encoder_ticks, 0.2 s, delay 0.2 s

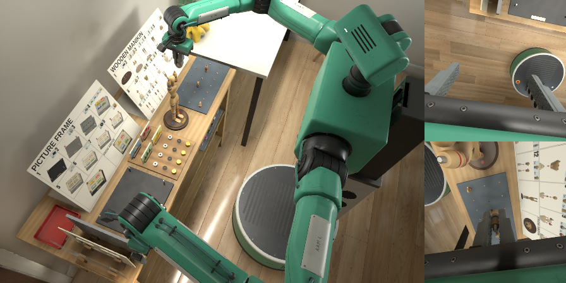R joints 88 27 -84 81 -92 95 147, 676 -130 262, 0 0 -100, 100 -6 0, 12. L joints 11 104 -3 106 105 -94 15, 436 564 366, 0 0 -100, 0 -100 0, 110. Torso joints 649. Base. Camera 245 717 1252, 15 -48 -86, -93 -36 4
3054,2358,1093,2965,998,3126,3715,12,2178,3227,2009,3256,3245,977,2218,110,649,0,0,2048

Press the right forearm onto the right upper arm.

3122,2265,1108,2924,1042,3179,3772,0,2181,3225,2006,3257,3243,979,2219,110,651,0,0,2048
